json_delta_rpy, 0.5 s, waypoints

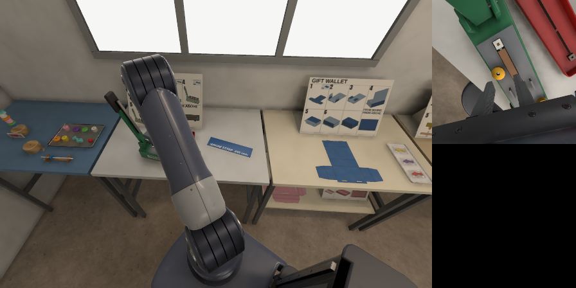R 530 -205 857, 0 0 -100, 17 -99 0, 35. Base. Camera -12 91 1551, 38 -51 -77, -80 -60 0

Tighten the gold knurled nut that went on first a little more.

{"arm": {"position": {"x": -33.9, "y": -38.1, "z": 0.0}, "rotation": {"roll": 0.0, "pitch": -0.1, "yaw": 61.5}, "grip": 0.34}}
